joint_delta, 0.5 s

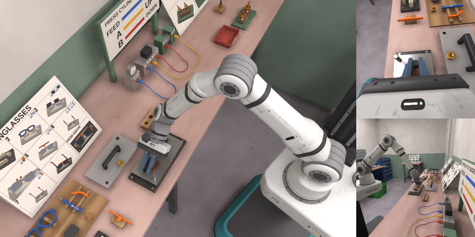R joints 70 47 104 -112 -50 -140, 399 -459 46, 69 18 -70, 25 -97 0, 15. Torso joints 488. Base. Camera 692 -7 1177, -40 -38 -83, -69 73 0

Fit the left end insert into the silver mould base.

R500500502506503498515 B500500500
